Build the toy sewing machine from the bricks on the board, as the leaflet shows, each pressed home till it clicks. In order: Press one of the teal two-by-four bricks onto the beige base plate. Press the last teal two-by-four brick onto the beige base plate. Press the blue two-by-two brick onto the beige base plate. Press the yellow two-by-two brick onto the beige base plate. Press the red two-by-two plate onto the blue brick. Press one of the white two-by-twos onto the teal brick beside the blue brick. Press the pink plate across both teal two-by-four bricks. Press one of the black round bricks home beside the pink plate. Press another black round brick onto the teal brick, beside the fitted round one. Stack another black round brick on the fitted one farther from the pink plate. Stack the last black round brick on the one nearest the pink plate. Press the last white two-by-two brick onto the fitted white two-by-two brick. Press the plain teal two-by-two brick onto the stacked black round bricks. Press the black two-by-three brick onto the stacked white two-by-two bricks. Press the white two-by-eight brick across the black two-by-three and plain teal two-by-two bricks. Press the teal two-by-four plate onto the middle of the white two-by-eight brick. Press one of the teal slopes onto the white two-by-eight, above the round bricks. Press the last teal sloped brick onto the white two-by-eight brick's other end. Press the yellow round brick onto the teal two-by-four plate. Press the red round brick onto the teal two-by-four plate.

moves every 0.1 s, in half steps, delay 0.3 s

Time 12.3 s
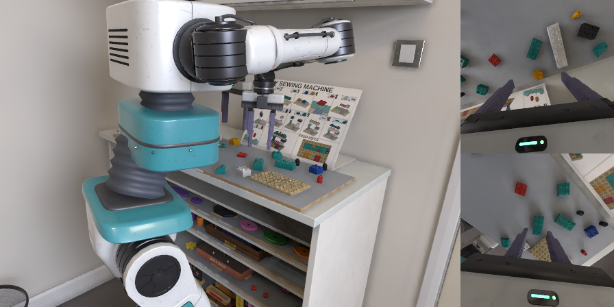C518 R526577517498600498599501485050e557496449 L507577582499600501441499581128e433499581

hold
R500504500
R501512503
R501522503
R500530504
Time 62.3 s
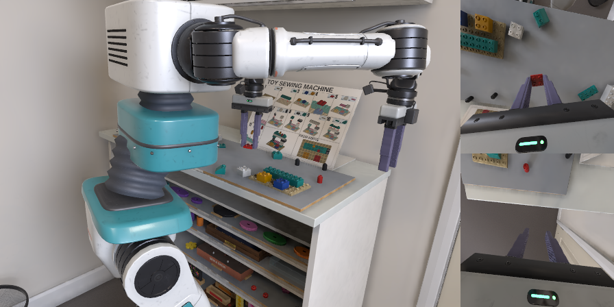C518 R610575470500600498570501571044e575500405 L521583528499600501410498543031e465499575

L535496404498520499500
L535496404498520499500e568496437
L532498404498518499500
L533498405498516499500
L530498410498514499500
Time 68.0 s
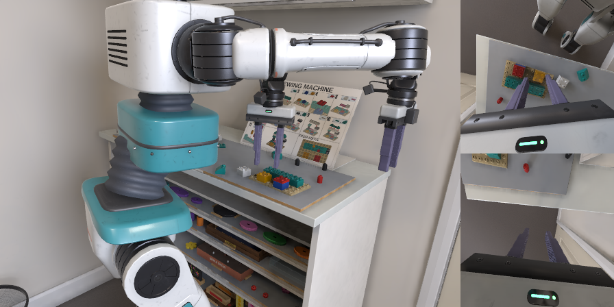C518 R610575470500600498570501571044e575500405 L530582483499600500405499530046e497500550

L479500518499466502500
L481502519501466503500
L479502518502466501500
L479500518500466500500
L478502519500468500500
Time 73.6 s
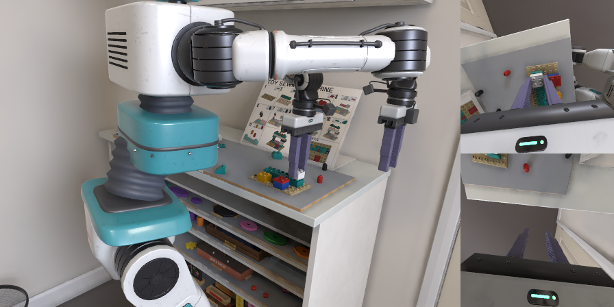C518 R610575470500600498570501571044e575501405 L553587478499600500427499432031e506506536

hold
L499500497
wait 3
L500504500
L500508500
L500514500
L500516500
L500518500
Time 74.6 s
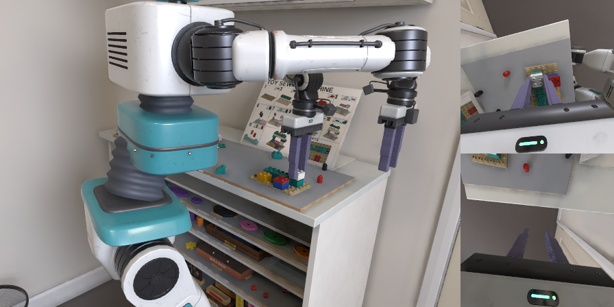C518 R610575470500600498570501571044e575501405 L553587478499600500427499432031e506506535

hold
hold
L500520500
hold
L500518500
hold
hold
L500502500
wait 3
L500504500
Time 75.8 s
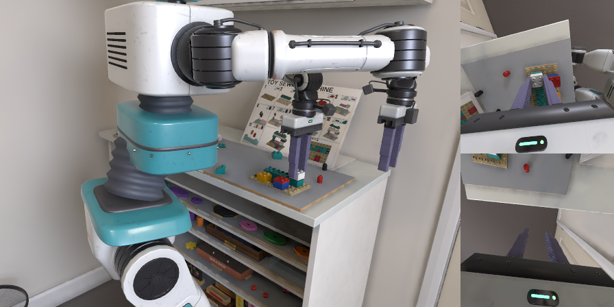C518 R610575470500600498570501571044e575501405 L553587478499600500427499432030e506506535

L500506500
hold
L500508500
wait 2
L500506500
L498506499
hold
L499506502
hold
L499508502
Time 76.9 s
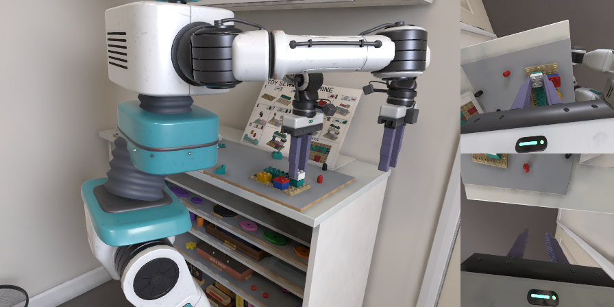C518 R610575470500600498570501571044e575501405 L553587478499600500427499432030e506506535

L501508503
L503506502
hold
L503508499
hold
L501506498
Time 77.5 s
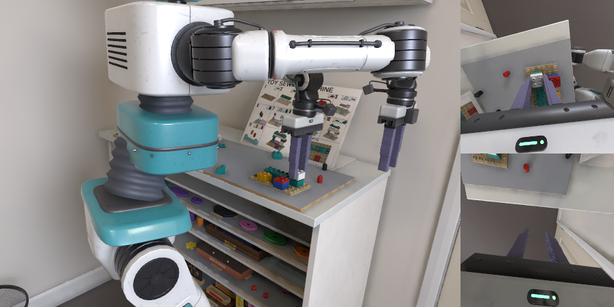C518 R610574470500600498570501571044e575501405 L553587478499600499427499432030e506506535

L499506497
L498506496
L496506495
L495508497
L494506501
L493506503
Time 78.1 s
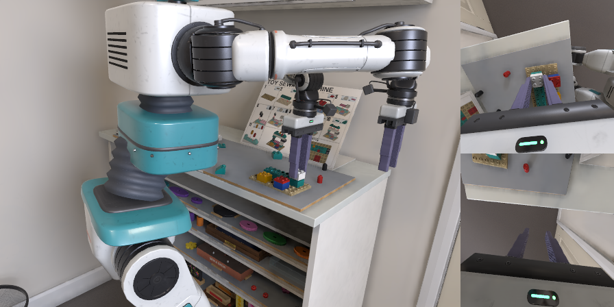C518 R610575470500600498570501571044e575501405 L553587478499600500427500432030e506506535

L495508504
L496508507
L497508508
L499506509
L502508508
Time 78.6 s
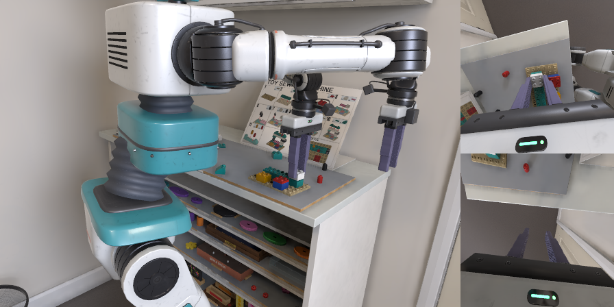C518 R610575470500600498570501571044e575501405 L553587477500600499427499432030e506506535

L503508507
L505508508
L507506504
hold
L504508500
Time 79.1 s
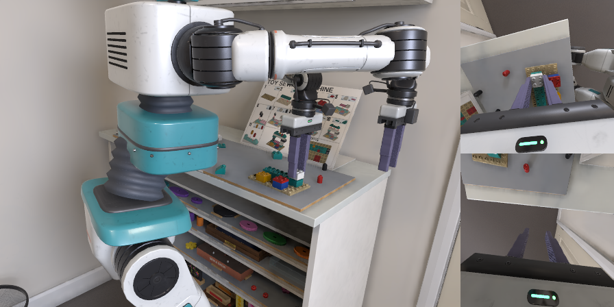C518 R610574470500600498570501571044e575501405 L553587478499600499427499432030e506506536

L506508499
L505506496
L501506494
L500506493
L497508493
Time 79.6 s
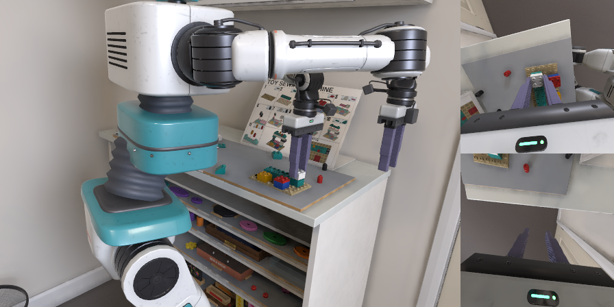C518 R610574470500600498570501571044e575501405 L554587478499600500427499432030e506506535

L494506494
L493506496
L494508499
L493506500
L493508503
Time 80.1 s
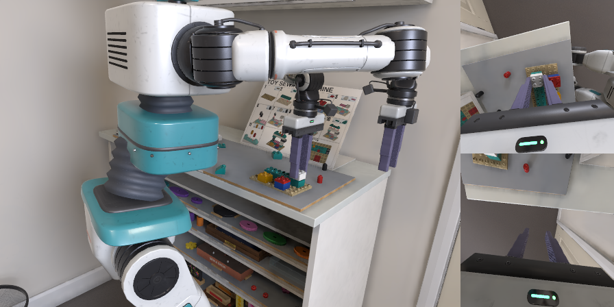C518 R610575470500600498570501571044e575501405 L554587477500600500427500432030e506506534

L494508506
L494506506
L496506507
L497508508
L499508509
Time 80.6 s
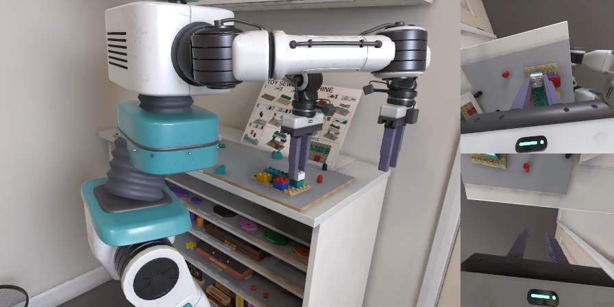C518 R610575470500600498570501571044e575501405 L553587477499600499427499432030e506506535

L502508508
L505506508
L505508508
L504508505
L504506500
